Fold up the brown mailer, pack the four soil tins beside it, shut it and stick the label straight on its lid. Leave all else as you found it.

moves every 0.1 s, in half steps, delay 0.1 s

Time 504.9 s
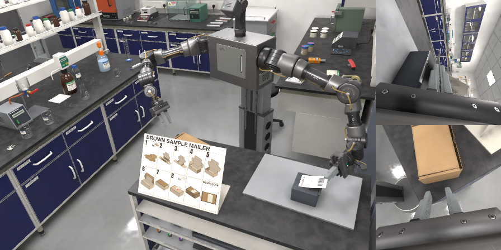C533 R448745635540582460429500430030e419677724 L626747503421518442468407515000e672683577

L496488502505500507500
L496488502505500507500
L497488503505500507500
L497486503505500510500
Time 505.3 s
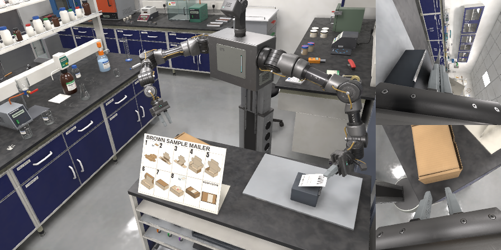C533 R448745635540582460429500430030e419677724 L626744503420516442472405513000e672681576

L494486503506500511500
L494486503506500511500
L496486502508500512500
L497488503508500512500
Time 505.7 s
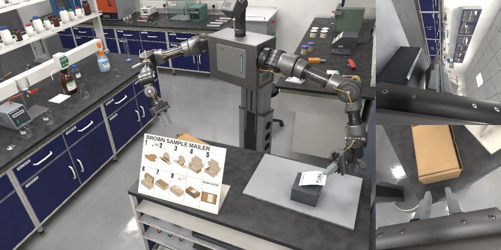C533 R448745635540582460429500430030e419677724 L625742504419513443479403509000e672681576

L497488503506500511500
L497488503505500510500
L496492502505500510500
L497494503
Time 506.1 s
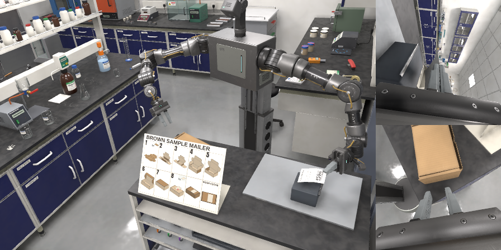C533 R448745635540582460429500430030e419677724 L624739504418509443487401504000e672682577

hold
L500498500
hold
hold
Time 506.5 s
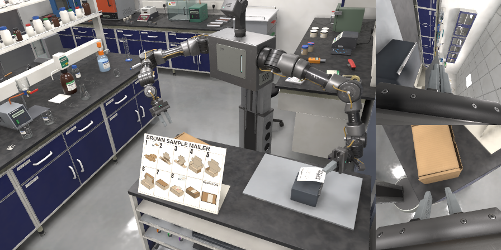C533 R448745635540582460428500430030e419677724 L624738505418507444489401503000e673682577

L500500500501500501500
hold
hold
L490500507
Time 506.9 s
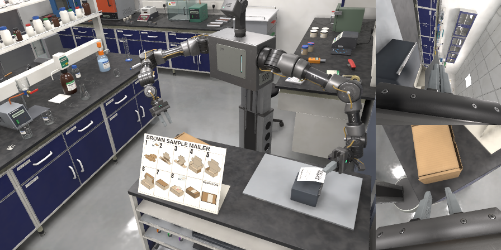C533 R448745635540582460429500430030e419677724 L624738504418507444490401502000e673682577

L479500516
L461500527500502500500
L446500535
L432500544500504500500
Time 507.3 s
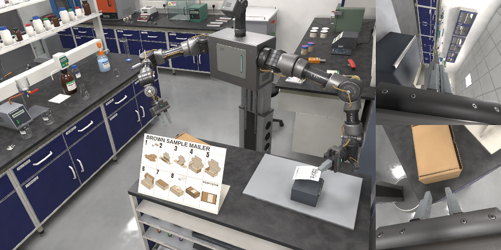C533 R448745635540582460428500430030e419677724 L618738508417507444490401502000e672680576

L423500551
L419502555500504500500
L420502557500506500500
L417500557
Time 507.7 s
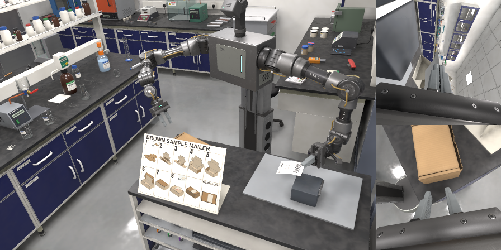C533 R448745635540582460428500430030e419677724 L602739519416507446490401502000e670676572

L417500557500504500500
L417500557500504500500
L417500557500506500500
L416500556500506500500
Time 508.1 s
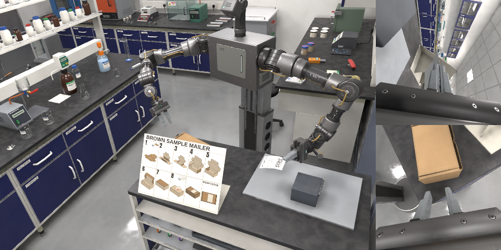C533 R448745635540582460429500430030e419677724 L585739531415507448490401503000e670678573

L416500556
L417500557500504500500
L416500558501506499500
L416500558501506499500
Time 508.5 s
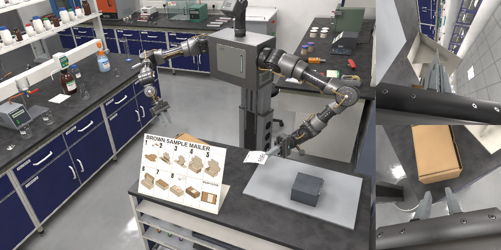C533 R448745635540582460429500430030e419677724 L568739542414507450490401503000e671688577

L414500557500506500500e481572521
L416502556e473578524
L416502556500504500500e467582527
L417502557500504500500
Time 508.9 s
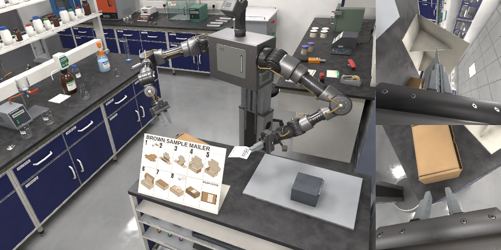C533 R448745635540582460428500430030e419677724 L551739554412507452490401503000e667703582

L416504558500506500500
L416502556
L416504556500504500500
L416506556500506500500
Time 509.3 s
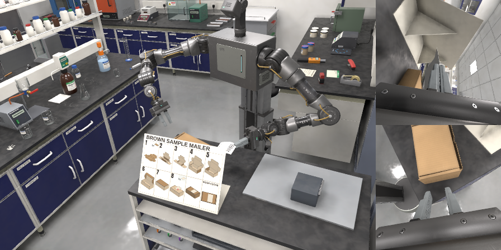C533 R448745635540582460428500430030e419677724 L533739566411507455490401504000e658721590

L417508557
L417508557500504500500
L419508558501506499500
L420512560501506499500
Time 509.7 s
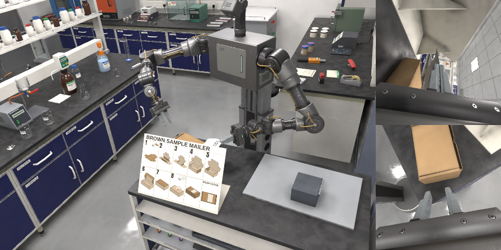C533 R448745635540582460428500430030e419677724 L516741578410507457490401504000e643737599

L422518558500506500500
L422518558e422542540
L424518555500504500500e425534537
L431518551500506500500
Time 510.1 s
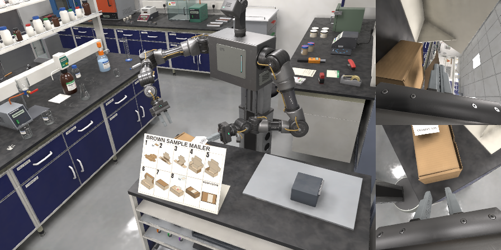C533 R448745635540582460428500430030e419677724 L500744590408507460490401505000e627747608

L442518545
L459512533501504499500
L472506521
L488504510
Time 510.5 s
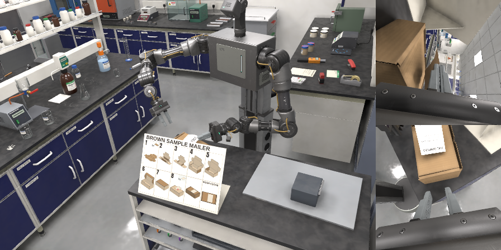C533 R448745636540582460428500430030e419677724 L489747598407507463490401505000e616751614

hold
hold
hold
hold
